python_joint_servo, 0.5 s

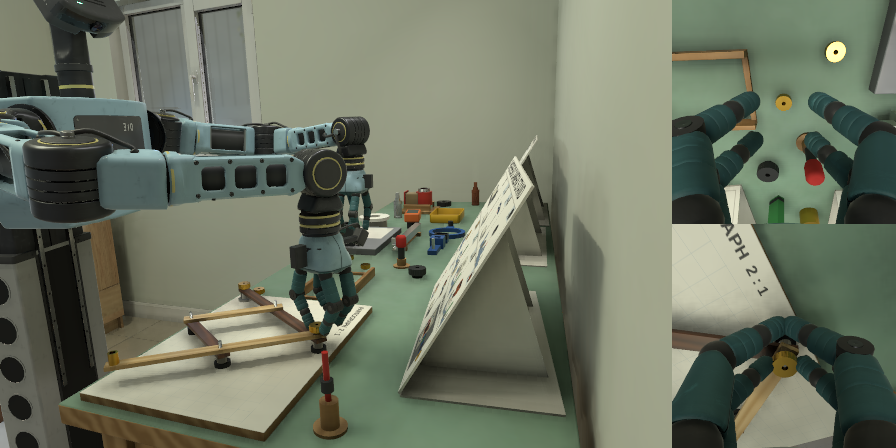R joints 79 31 -84 71 -99 87 -104, 569 -178 43, 0 0 -100, 82 -58 0, 0, tips 19 -4 130, 19 6 131, -19 17 131, -19 -16 131. L joints 77 47 -75 85 -99 95 114, 536 260 92, -1 0 -100, 21 98 0, 36, tips 19 26 131, 19 -26 131, -19 -26 131, -19 26 131. Torso joints 631. Base. Camera 743 -838 326, -22 96 -20, 98 21 -5
right.servo_j([1.382, 0.539, -1.469, 1.248, -1.732, 1.520, -1.820])
right.gripper.move(0.000)
right.move_thumb(0.019, -0.004, 0.130)
right.move_index(0.019, 0.006, 0.131)
right.move_middle(-0.019, 0.017, 0.131)
right.move_ring(-0.019, -0.016, 0.131)
left.servo_j([1.351, 0.821, -1.301, 1.486, -1.728, 1.666, 1.994])
left.gripper.move(0.036)
left.move_thumb(0.019, 0.026, 0.131)
left.move_index(0.019, -0.026, 0.131)
left.move_middle(-0.019, -0.026, 0.131)
left.move_ring(-0.019, 0.026, 0.131)
torso.move(0.631)
base.move(0.000, 0.000, 0.000)

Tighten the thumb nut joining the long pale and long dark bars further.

right.servo_j([1.375, 0.532, -1.451, 1.210, -1.739, 1.531, -1.412])
right.move_thumb(0.019, 0.007, 0.124)
right.move_index(0.019, -0.012, 0.121)
right.move_middle(-0.019, -0.002, 0.123)
right.move_ring(-0.019, 0.002, 0.123)
left.servo_j([1.351, 0.822, -1.301, 1.487, -1.728, 1.666, 1.994])
left.move_index(0.019, -0.025, 0.131)
left.move_middle(-0.019, -0.025, 0.131)
left.move_ring(-0.019, 0.026, 0.132)
